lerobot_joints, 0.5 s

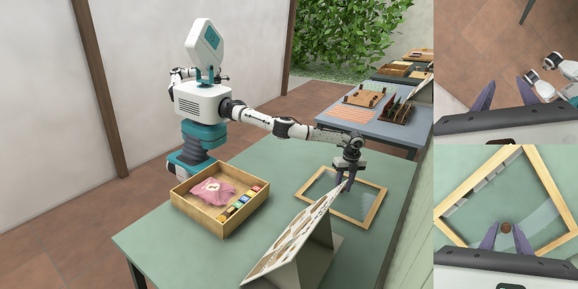R joints 82 104 -93 47 99 -83 -102, 139 -810 30, 0 0 -100, 70 -72 0, 40. L joints 103 52 -91 109 101 -96 24, 425 231 136, 0 0 -100, -56 -83 1, 60. Torso joints 289. Base. Camera -943 -1010 801, 64 59 -48, 67 -74 -3
{"right_j1.pos": 81.6, "right_j2.pos": 103.7, "right_j3.pos": -92.9, "right_j4.pos": 46.7, "right_j5.pos": 98.8, "right_j6.pos": -83.3, "right_j7.pos": -101.9, "right_grip.pos": 31, "left_j1.pos": 103.1, "left_j2.pos": 52.1, "left_j3.pos": -91.2, "left_j4.pos": 109.5, "left_j5.pos": 101.0, "left_j6.pos": -95.9, "left_j7.pos": 23.9, "left_grip.pos": 47, "t1.pos": 289.5, "forward.pos": 0.0, "left.pos": 0.0, "turn_left.pos": 0.0}

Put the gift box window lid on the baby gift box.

{"right_j1.pos": 81.6, "right_j2.pos": 103.8, "right_j3.pos": -93.4, "right_j4.pos": 46.8, "right_j5.pos": 99.1, "right_j6.pos": -83.0, "right_j7.pos": -101.9, "right_grip.pos": 0, "left_j1.pos": 103.1, "left_j2.pos": 52.1, "left_j3.pos": -91.2, "left_j4.pos": 109.5, "left_j5.pos": 101.0, "left_j6.pos": -95.9, "left_j7.pos": 23.9, "left_grip.pos": 47, "t1.pos": 289.5, "forward.pos": -0.1, "left.pos": 0.0, "turn_left.pos": 0.0}
